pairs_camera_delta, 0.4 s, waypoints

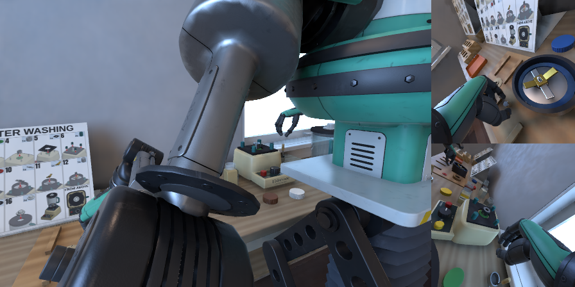R 311 -46 958, -23 94 25, -97 -24 0, 10, tips 15 35 124, 21 59 125, 4 60 125, -12 60 122, -27 62 109. L -246 216 487, 3 97 24, 100 -5 6, 13, tips 15 -27 124, 15 -67 125, 7 -44 68, -10 -41 60, -22 -40 55. Base. Camera 343, -3 -97 -24

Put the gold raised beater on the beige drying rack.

R: grip=+1 thumb thumb_x=+0 thumb_y=+0 thumb_z=+0 index index_x=+0 index_y=+0 index_z=+0 middle middle_x=+0 middle_y=+0 middle_z=+0 ring ring_x=+0 ring_y=+0 ring_z=+0 little little_x=+0 little_y=+0 little_z=+0 | L: position x=+1 y=-57 z=+2 rotation rx=-0.1 ry=+0.0 rz=-0.1 grip=+1 thumb thumb_x=+0 thumb_y=+1 thumb_z=+1 index index_x=+0 index_y=-1 index_z=+1 middle middle_x=+0 middle_y=+1 middle_z=+6 ring ring_x=+0 ring_y=+0 ring_z=+3 little little_x=+0 little_y=+0 little_z=+3 | base forward=+0 left=+0 turn_left=+0.0
